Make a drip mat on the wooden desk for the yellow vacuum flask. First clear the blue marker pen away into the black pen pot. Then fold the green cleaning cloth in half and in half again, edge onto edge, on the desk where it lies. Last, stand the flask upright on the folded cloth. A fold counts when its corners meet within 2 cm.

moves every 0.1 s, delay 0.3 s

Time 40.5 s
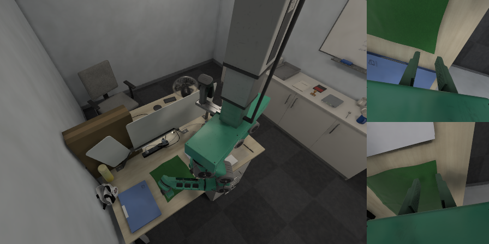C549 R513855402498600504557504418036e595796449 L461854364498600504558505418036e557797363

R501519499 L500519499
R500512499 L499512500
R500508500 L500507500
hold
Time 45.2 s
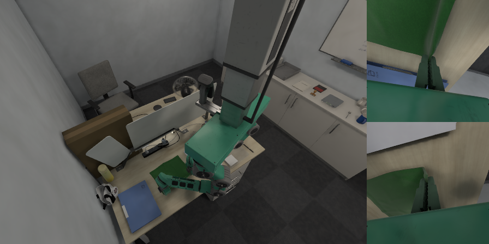C549 R506862411499600499557500418004e594798449 L454862374500600500558500418004e548800358

R473494538495500497500 L473494537495500496500
R473500538495500497500 L473501538496500497500
R474507536495500497500 L474506536496500497500
R477511532496500497500 L478511531496500497500
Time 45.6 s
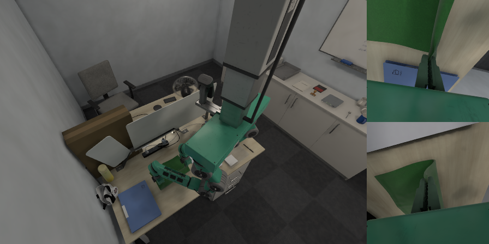C549 R494855428505599491557490418004e584796448 L442855391506599492557490419004e524803360

R481514527497501498500 L481513526497500498500
R486516520498500498500 L486517519498500498500
R491518514498500499500 L490518514498501499500
R493519510499500499500 L493519510
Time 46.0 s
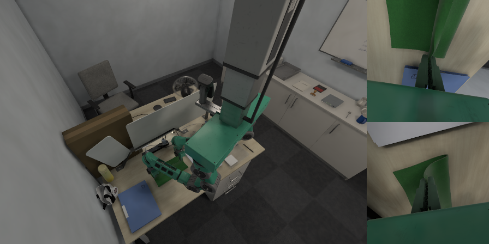C549 R485858441509599486556483419004e575795450 L433858403510599486557483420004e511802366

R495519508 L495518508499500500500
R496515505499500500500 L497515504
R498511503 L498510502
L499505501
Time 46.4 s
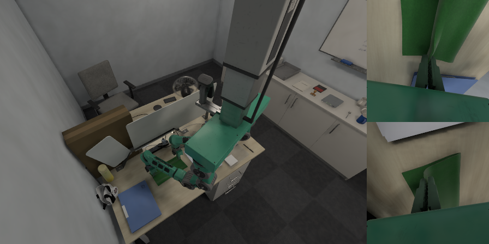C549 R481866447512598483556480420004e569795452 L429866409512598484556480420004e504802371

R500502500
hold
L500500500
R500500500 L500501501
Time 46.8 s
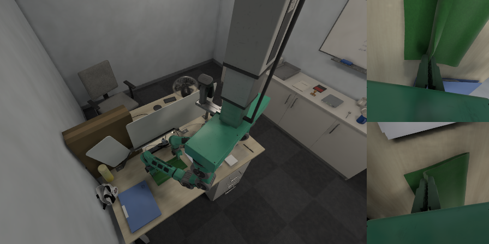C549 R480870448511598483556479420004e567795452 L428870410512598483556480420004e502802372

R499502502 L498503502
R497504503500500500524 L496504503500500500524
R496505504 L495504505
R495504504 L495504505
L497503503
